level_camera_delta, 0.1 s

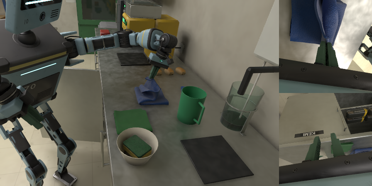R -309 437 488, 44 88 16, -33 0 94, 26. L 102 452 924, -31 95 -8, -93 -32 -19, 3. Camera 568, 4 52 85, 100 -8 0

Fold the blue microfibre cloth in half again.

R500500500 L487482489500500504497
